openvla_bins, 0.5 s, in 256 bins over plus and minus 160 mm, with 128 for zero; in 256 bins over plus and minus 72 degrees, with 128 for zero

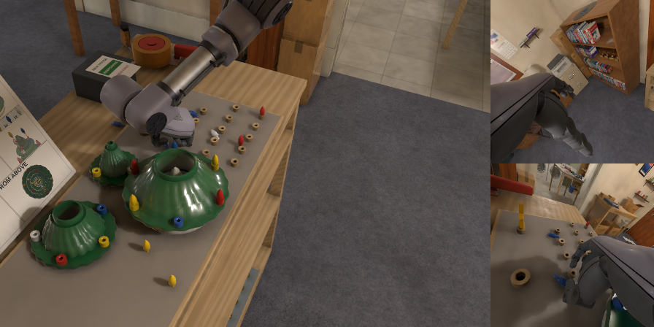R -167 -51 1060, -15 58 80, 87 -31 39, 11, tips 16 28 109, 22 65 110, 5 44 74, -11 40 66, -27 38 60. L 387 107 140, -7 71 70, 59 -54 60, 96, tips 15 12 123, 26 -105 124, 5 -106 125, -16 -106 122, -40 -102 103. Base. Camera 1614, 7 -71 -71

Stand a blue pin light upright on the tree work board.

117 133 136 128 128 128 30 128 128 128 128 128 128 128 128 128 128 128 128 128 128 128 128 128 128 128 128 128 255 128 128 128 128 128 128 128 128 128 128 128 128 128 128 128 128 128 128
